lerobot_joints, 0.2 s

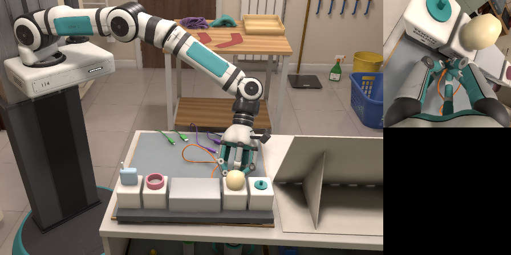R joints -27 74 45 135 -66 23, 790 188 908, 33 -56 -76, -90 -44 -6, 7, tips 0 -11 143, 9 -4 143, 6 8 143, -3 14 146, -12 -9 145. Torso joints 732. Base. Camera 1299 -414 1560, -64 56 -53, 67 75 0
{"j1.pos": -26.8, "j2.pos": 73.6, "j3.pos": 45.0, "j4.pos": 135.2, "j5.pos": -66.2, "j6.pos": 22.8, "grip.pos": 5, "thumb_x.pos": 0.0, "thumb_y.pos": -11.2, "thumb_z.pos": 143.4, "index_x.pos": 9.2, "index_y.pos": -3.8, "index_z.pos": 142.8, "middle_x.pos": 6.2, "middle_y.pos": 7.5, "middle_z.pos": 142.6, "ring_x.pos": -3.5, "ring_y.pos": 13.8, "ring_z.pos": 145.7, "little_x.pos": -11.9, "little_y.pos": -8.8, "little_z.pos": 145.2, "t1.pos": 732.5, "forward.pos": 0.0, "left.pos": 0.0, "turn_left.pos": 0.0}

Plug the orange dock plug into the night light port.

{"j1.pos": -26.6, "j2.pos": 73.9, "j3.pos": 44.5, "j4.pos": 135.2, "j5.pos": -66.2, "j6.pos": 22.5, "grip.pos": 0, "thumb_x.pos": 0.0, "thumb_y.pos": -6.5, "thumb_z.pos": 140.7, "index_x.pos": 1.8, "index_y.pos": -1.1, "index_z.pos": 138.2, "middle_x.pos": 1.0, "middle_y.pos": 2.2, "middle_z.pos": 138.4, "ring_x.pos": 0.4, "ring_y.pos": -0.4, "ring_z.pos": 138.0, "little_x.pos": -0.5, "little_y.pos": 0.0, "little_z.pos": 137.8, "t1.pos": 732.5, "forward.pos": 0.1, "left.pos": 0.0, "turn_left.pos": 0.0}
